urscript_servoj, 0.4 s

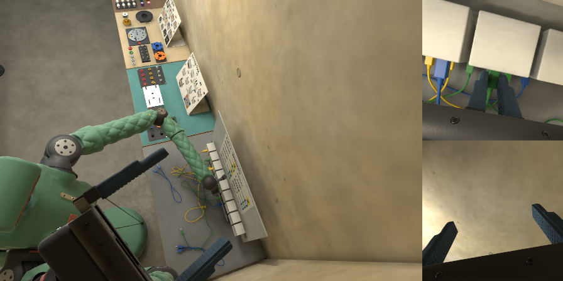R joints 113 1 0 83 42 -102 31, 637 -121 2210, 77 64 0, 59 -72 -36, 110. L joints 59 43 -79 99 46 -77 75, 826 228 994, 33 10 -94, 29 -96 0, 15. Torso joints 931. Base. Camera 636 -172 2463, 9 45 -89, 100 -1 10
servoj([1.9685, 0.0211, 0.0029, 1.4464, 0.7283, -1.7766, 0.5388]) # right
rq_move(0) # right
servoj([1.0299, 0.7563, -1.3730, 1.7235, 0.8096, -1.3489, 1.3108]) # left
rq_move(221) # left
set_torso([0.931])
set_base([0.000, 0.000, 0.0000])

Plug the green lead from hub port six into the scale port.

servoj([1.9704, 0.0216, 0.0033, 1.4481, 0.7289, -1.7786, 0.5399]) # right
servoj([1.0280, 0.7576, -1.3734, 1.7275, 0.8074, -1.3483, 1.3140]) # left
rq_move(184) # left
set_base([0.000, 0.000, 0.0002])
